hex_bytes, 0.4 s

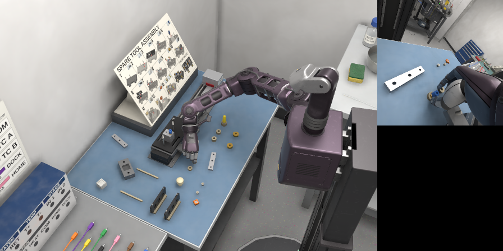R -1 1509 1145, 1 100 -5, 4 -5 -100, 11, tips 12 23 105, 13 57 106, 5 37 62, -8 34 55, -18 33 50. Base. Camera 2391, -1 75 66, 100 2 0

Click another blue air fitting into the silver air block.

7FC802822800800800DCE800800800800800800800800800800800800800800800800800800
